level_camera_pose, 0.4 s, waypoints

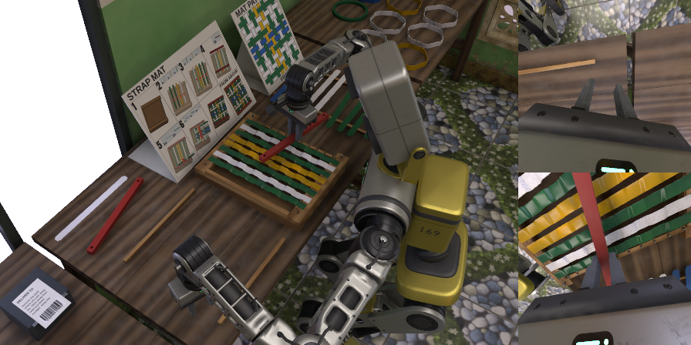R 107 1111 1106, 0 100 0, -68 0 73, 17. L -127 1100 559, 0 100 1, -82 0 -57, 36. Base. Camera 1206, 0 76 65, 100 0 0
R527778527500600500432500573017 L468775390500600501418500443036 B500500500

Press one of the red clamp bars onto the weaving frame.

R529778506500600500422501563000 L468775390500600501417500443036
